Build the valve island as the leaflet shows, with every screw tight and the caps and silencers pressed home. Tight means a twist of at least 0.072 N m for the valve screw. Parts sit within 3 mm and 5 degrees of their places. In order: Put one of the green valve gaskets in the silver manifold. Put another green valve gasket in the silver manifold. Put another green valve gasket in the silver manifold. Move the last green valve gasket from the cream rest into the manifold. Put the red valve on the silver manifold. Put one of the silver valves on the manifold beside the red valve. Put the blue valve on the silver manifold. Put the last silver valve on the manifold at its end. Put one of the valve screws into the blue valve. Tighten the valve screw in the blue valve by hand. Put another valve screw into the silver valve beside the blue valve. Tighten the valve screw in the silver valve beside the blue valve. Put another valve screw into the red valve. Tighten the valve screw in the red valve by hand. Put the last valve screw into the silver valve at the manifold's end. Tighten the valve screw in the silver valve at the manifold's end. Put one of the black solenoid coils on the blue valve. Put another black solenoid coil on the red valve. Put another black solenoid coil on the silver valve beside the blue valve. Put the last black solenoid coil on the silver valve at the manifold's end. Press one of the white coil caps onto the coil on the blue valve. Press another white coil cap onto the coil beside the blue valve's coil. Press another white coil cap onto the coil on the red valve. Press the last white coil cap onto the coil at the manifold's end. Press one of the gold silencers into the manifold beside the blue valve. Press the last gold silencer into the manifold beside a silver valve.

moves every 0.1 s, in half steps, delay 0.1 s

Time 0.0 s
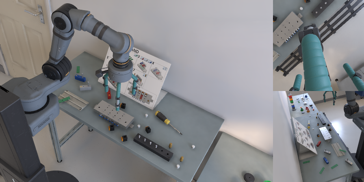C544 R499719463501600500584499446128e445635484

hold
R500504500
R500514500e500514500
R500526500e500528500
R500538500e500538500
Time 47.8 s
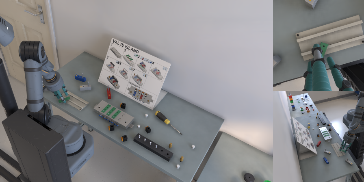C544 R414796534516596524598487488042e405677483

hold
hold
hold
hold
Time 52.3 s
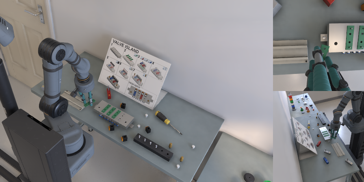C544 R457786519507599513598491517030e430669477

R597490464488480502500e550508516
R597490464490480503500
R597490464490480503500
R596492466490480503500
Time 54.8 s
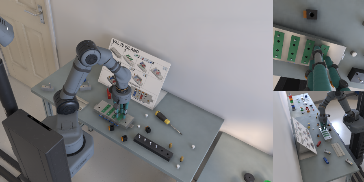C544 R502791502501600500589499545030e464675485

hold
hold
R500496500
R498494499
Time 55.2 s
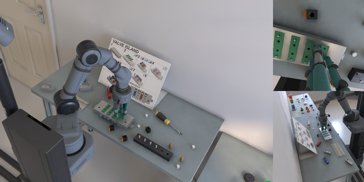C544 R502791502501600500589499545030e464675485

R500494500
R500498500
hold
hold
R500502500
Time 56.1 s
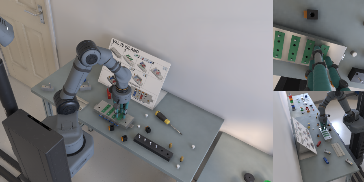C544 R502791502501600500589499545030e464675485

R500508500
hold
R500502500
hold
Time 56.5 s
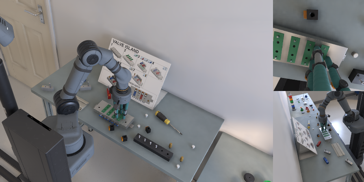C544 R502792502501600500589499545030e465676485

hold
hold
R500500500500498500510
R500500500500500500507
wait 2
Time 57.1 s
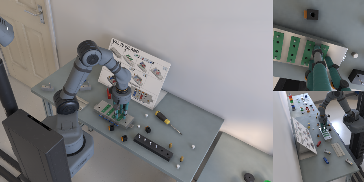C544 R502793502501600500589499546036e465676485

hold
hold
R497484503500498500500
R494468510500496500487
R486460533500490500500
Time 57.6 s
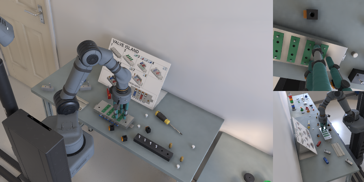C544 R501790503501600500589499546038e462675485

R476462559499480502500
R468468578499474502500
R462478588500472500500
R461484592500470500500
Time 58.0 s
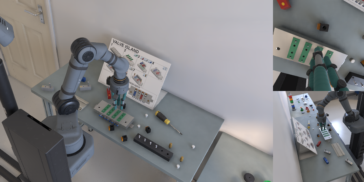C544 R496782516500600500581500559025e457674489

R461484592502470501500
R461484592502470501500
R461484590502470501500
R461488590502470501500
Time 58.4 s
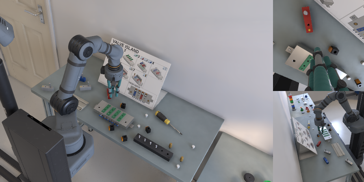C544 R488779534501600499567500574025e454676496

R464492589502472501500
R469502576502476501500
R477514557502482501500
R486520533502490501500
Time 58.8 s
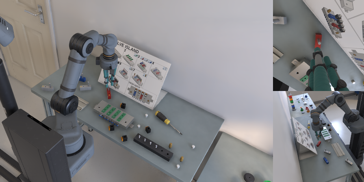C544 R479778554501600499549501587025e453681508

R496520516
R498512504
R500504500502500501500
hold
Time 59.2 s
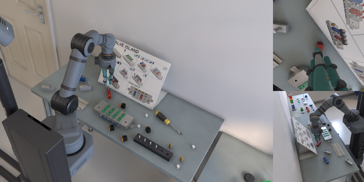C544 R478781557500600499546500589025e454683510

hold
R507508499502512501500
R512516498502524501500
R512524498500522500500
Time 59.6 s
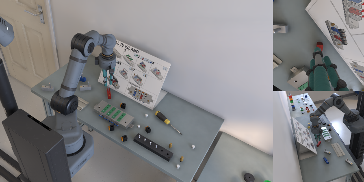C544 R479782557500600500549500587025e454683510

R507528499500512500500
R502532501e501514509
R500532500500502500500e498516510
R500526500
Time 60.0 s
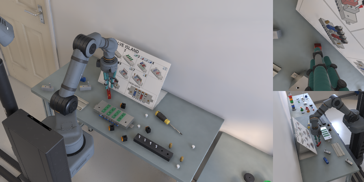C544 R480788557500600500558500581025e455685512

R500520500
R500512500
hold
hold
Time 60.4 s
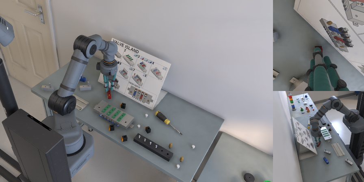C544 R480793557500600500559500581025e456687514

R501500498500500500475
hold
hold
hold
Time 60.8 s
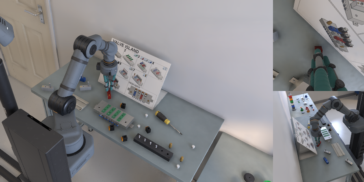C544 R480793557500600500559500581013e456687513

hold
hold
hold
hold
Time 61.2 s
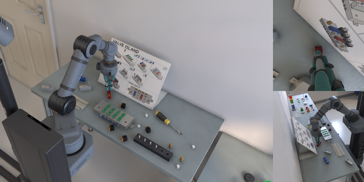C544 R480793557500600500559500581008e456687513

hold
hold
R501482498
R504464491500504500500
R514454465500518500500
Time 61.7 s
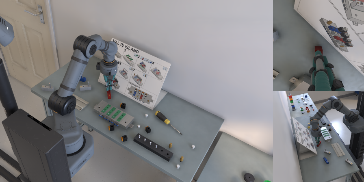C544 R480791557500600500559500581007e456687513

R523454438500532500500
R530460420500540500500
R533468408498544499500
R536474405497544501500
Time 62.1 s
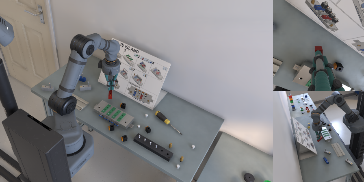C544 R485782545500600501574499567007e455679502

R536476405497544501500
R536478405497546501500
R536482407496544500500
R530498420496536500500
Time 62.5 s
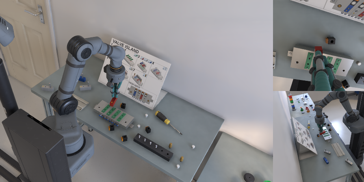C544 R493776524500600502592499538007e454674489

R523514438498528499500
R514522465498516499500
R506522485
R502514496
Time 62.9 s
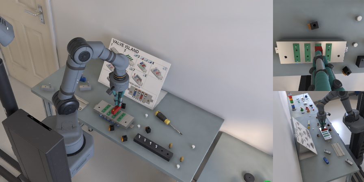C544 R498778511500600501598500518007e455672484

hold
R500500500
hold
hold
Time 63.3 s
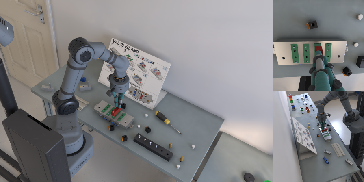C544 R498780510500600500598500518007e456673485

R500502500
R500506500
R500508500
R499508502
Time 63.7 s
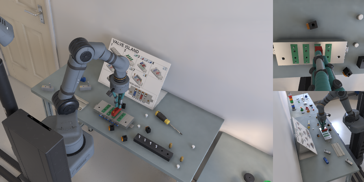C544 R498781510500600500598500518007e457673485

R500508500
R500510500
R498510499
R498510499
